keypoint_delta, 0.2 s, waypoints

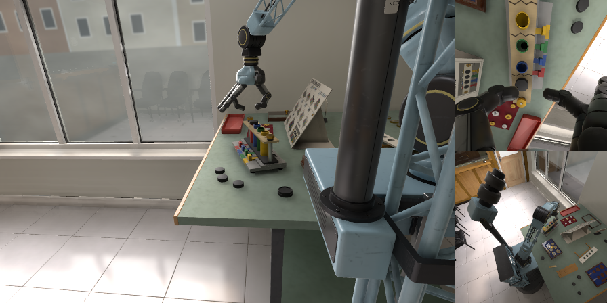R 83 243 1061, -4 100 0, -98 -4 -20, 43, tips 0 -34 157, 30 125 157, 0 32 160, -30 123 159. Base. Camera 441, -2 38 93, 100 5 0

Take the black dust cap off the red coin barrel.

R515515522507500502498501501t500500500i500499501m500500500r500502498 B500500500
